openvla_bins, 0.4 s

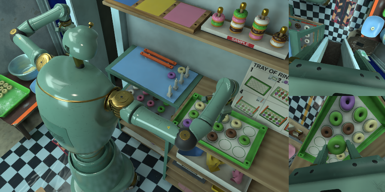R 356 96 1159, 2 63 78, -26 -75 61, 53. L -472 -365 1535, 4 64 77, -82 -42 38, 110. Base. Camera 1105, -3 -64 -77

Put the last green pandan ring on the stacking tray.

161 189 113 128 128 129 109 128 128 128 128 128 128 255 128 128 128
